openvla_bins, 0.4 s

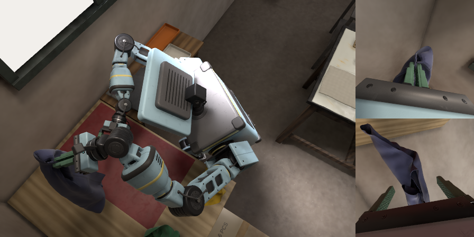R -307 136 1107, -23 92 -31, 97 18 -19, 110. L -360 133 740, -93 32 19, -21 -88 43, 6. Base. Camera 1364, 0 -44 -90

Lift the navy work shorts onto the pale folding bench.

128 133 124 126 173 119 255 128 128 128 128 128 128 9 128 128 128
